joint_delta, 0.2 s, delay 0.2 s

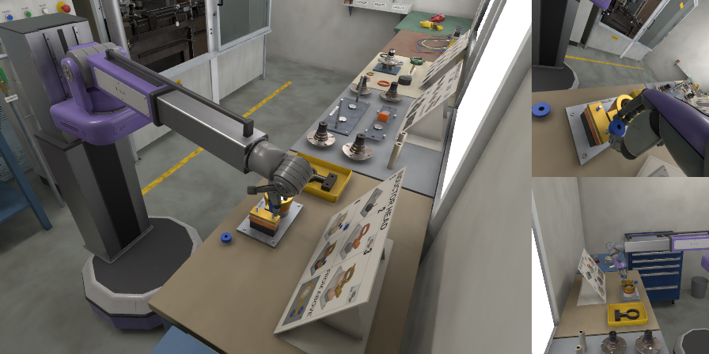R joints 9 87 285 28 -112 -130, 730 -36 974, 1 0 -100, -59 81 0, 21, tips 15 30 122, 25 66 123, 6 65 123, -8 29 65, -17 31 57. Torso joints 711. Camera 1012 -617 1594, -37 69 -62, 86 50 4

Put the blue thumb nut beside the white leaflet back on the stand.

R498498499492493482485t502518493i498489497m499490496r500500499l500500500
